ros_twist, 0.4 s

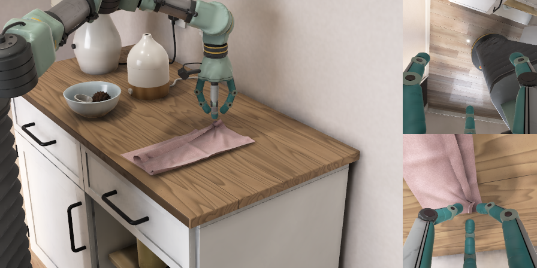R 486 -551 59, 0 0 -100, 100 9 0, 28, tips 0 -22 146, 19 11 146, -19 11 146. L 331 148 298, 0 0 -100, 0 -100 0, 142, tips 0 82 147, 71 -41 147, -71 -41 147. Camera -1073 -762 757, 89 14 -44, 15 -99 0

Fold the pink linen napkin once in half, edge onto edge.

right_twist: {linear: {x: -0.013, y: -0.034, z: -0.025}, angular: {x: -0.19, y: -0.13, z: -0.09}}
right_gripper: {position: 0.020}
right_thumb: {thumb_x: 0.000, thumb_y: 0.014, thumb_z: 0.000}
right_index: {index_x: -0.010, index_y: -0.007, index_z: -0.001}
right_middle: {middle_x: 0.010, middle_y: -0.006, middle_z: -0.001}
left_twist: {linear: {x: 0.000, y: 0.000, z: 0.000}, angular: {x: 0.00, y: 0.00, z: 0.00}}
left_gripper: {position: 0.142}
left_thumb: {thumb_x: 0.000, thumb_y: 0.000, thumb_z: 0.000}
left_index: {index_x: 0.000, index_y: 0.000, index_z: 0.000}
left_middle: {middle_x: 0.000, middle_y: 0.000, middle_z: 0.000}
